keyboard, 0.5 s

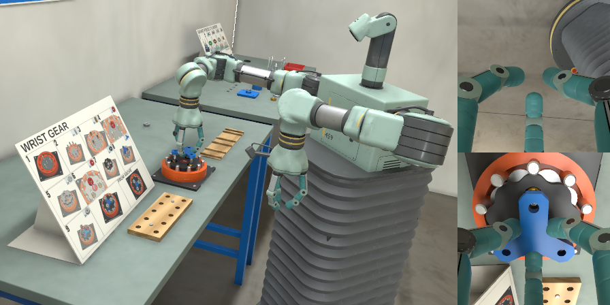R -76 589 1365, 0 100 0, 67 0 -74, 25, tips 0 -21 146, 18 10 146, -18 10 146. L 184 536 986, 0 100 0, -32 0 95, 21, tips 0 18 146, 16 -9 147, -16 -9 147. Base. Camera 676, 4 39 92, 99 -11 0

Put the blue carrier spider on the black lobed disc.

R> f12 x15 L> x1
